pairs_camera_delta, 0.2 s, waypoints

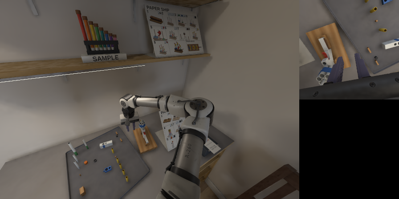R -125 197 674, 0 85 52, -95 15 -26, 28. Base. Head 0 31. Camera 698, 0 -85 -52

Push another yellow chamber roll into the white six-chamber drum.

position x=-27 y=+39 z=-28 rotation rx=+0.0 ry=+2.0 rz=+1.2 | base forward=+0 left=+0 turn_left=+0.0 | head pan=+0.1 tilt=-0.1
